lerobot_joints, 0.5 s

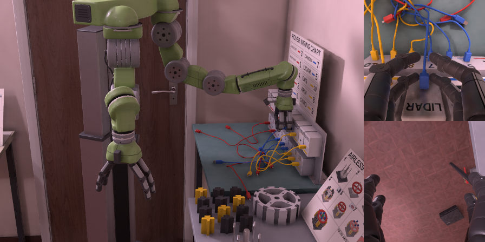R joints 63 5 83 29 110 160 43, 297 -618 265, 0 0 -100, 100 7 0, 126, tips 18 -74 147, 18 74 147, -18 74 147, -18 -74 147. L joints 9 17 45 47 52 -138 -22, 596 281 156, 2 1 -100, -42 91 0, 11, tips 19 14 147, 18 -14 147, -18 -15 147, -18 15 147. Torso joints 803. Base. Camera 847 -1629 918, -33 87 -37, 93 36 1
{"right_j1.pos": 63.0, "right_j2.pos": 4.6, "right_j3.pos": 83.2, "right_j4.pos": 29.1, "right_j5.pos": 109.6, "right_j6.pos": 159.9, "right_j7.pos": 42.6, "right_grip.pos": 100, "right_thumb_x.pos": 18.4, "right_thumb_y.pos": -73.8, "right_thumb_z.pos": 146.7, "right_index_x.pos": 18.4, "right_index_y.pos": 73.7, "right_index_z.pos": 146.7, "right_middle_x.pos": -18.4, "right_middle_y.pos": 73.7, "right_middle_z.pos": 146.7, "right_ring_x.pos": -18.4, "right_ring_y.pos": -73.7, "right_ring_z.pos": 146.7, "left_j1.pos": 9.1, "left_j2.pos": 17.1, "left_j3.pos": 44.8, "left_j4.pos": 47.4, "left_j5.pos": 52.1, "left_j6.pos": -137.9, "left_j7.pos": -21.7, "left_grip.pos": 9, "left_thumb_x.pos": 18.7, "left_thumb_y.pos": 13.7, "left_thumb_z.pos": 146.6, "left_index_x.pos": 18.4, "left_index_y.pos": -13.6, "left_index_z.pos": 146.9, "left_middle_x.pos": -18.4, "left_middle_y.pos": -15.0, "left_middle_z.pos": 146.8, "left_ring_x.pos": -18.4, "left_ring_y.pos": 15.4, "left_ring_z.pos": 146.7, "t1.pos": 803.2, "forward.pos": 0.0, "left.pos": 0.0, "turn_left.pos": 0.0}

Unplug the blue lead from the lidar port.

{"right_j1.pos": 63.0, "right_j2.pos": 4.6, "right_j3.pos": 83.2, "right_j4.pos": 29.1, "right_j5.pos": 109.6, "right_j6.pos": 159.9, "right_j7.pos": 42.6, "right_grip.pos": 100, "right_thumb_x.pos": 18.4, "right_thumb_y.pos": -73.8, "right_thumb_z.pos": 146.7, "right_index_x.pos": 18.4, "right_index_y.pos": 73.6, "right_index_z.pos": 146.7, "right_middle_x.pos": -18.4, "right_middle_y.pos": 73.6, "right_middle_z.pos": 146.7, "right_ring_x.pos": -18.4, "right_ring_y.pos": -73.6, "right_ring_z.pos": 146.7, "left_j1.pos": 9.1, "left_j2.pos": 17.1, "left_j3.pos": 44.8, "left_j4.pos": 47.4, "left_j5.pos": 52.1, "left_j6.pos": -137.9, "left_j7.pos": -21.7, "left_grip.pos": 0, "left_thumb_x.pos": 18.7, "left_thumb_y.pos": 3.9, "left_thumb_z.pos": 146.6, "left_index_x.pos": 18.4, "left_index_y.pos": -4.1, "left_index_z.pos": 146.0, "left_middle_x.pos": -18.4, "left_middle_y.pos": -14.0, "left_middle_z.pos": 146.8, "left_ring_x.pos": -18.4, "left_ring_y.pos": 14.4, "left_ring_z.pos": 146.7, "t1.pos": 803.2, "forward.pos": 0.0, "left.pos": 0.0, "turn_left.pos": 0.0}
